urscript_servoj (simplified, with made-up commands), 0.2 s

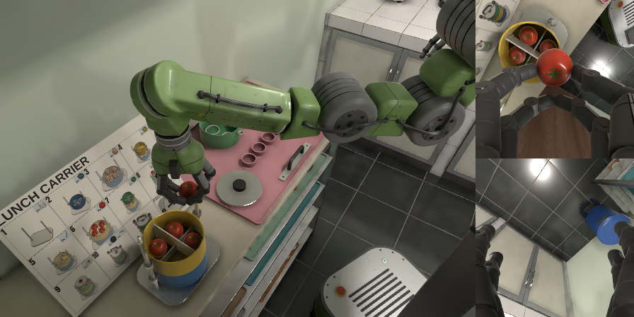R joints 32 -25 78 57 123 144 26, 409 -397 201, 0 0 -100, 42 91 0, 126, tips 18 -74 147, 18 74 147, -18 74 147, -18 -74 147. L joints 68 15 73 22 119 148 109, 268 662 285, -2 -5 -100, -54 -84 5, 34, tips 19 24 147, 18 -26 147, -18 -7 142, -18 7 142. Torso joints 834. Base. Camera -171 815 859, 59 -37 -72, -53 -85 0
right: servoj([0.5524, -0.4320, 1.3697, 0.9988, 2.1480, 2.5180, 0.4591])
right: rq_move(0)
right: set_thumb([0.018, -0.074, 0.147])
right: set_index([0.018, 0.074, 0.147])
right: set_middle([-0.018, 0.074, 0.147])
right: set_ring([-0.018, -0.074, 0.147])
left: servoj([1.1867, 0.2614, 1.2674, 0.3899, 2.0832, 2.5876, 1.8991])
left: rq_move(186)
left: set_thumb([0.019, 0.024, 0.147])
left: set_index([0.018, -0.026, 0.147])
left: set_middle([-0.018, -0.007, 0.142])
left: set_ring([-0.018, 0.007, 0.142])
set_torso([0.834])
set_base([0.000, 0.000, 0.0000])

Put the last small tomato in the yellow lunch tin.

right: servoj([0.5518, -0.4414, 1.3984, 0.9790, 2.1481, 2.5161, 0.4607])
left: servoj([1.2502, 0.4052, 1.0140, 0.4570, 2.1795, 2.4597, 2.0460])
left: rq_move(216)
left: set_thumb([0.019, 0.009, 0.142])
left: set_index([0.018, -0.003, 0.139])
left: set_middle([-0.018, -0.004, 0.141])
left: set_ring([-0.018, 0.005, 0.141])
set_torso([0.831])
set_base([0.000, 0.000, -0.0001])
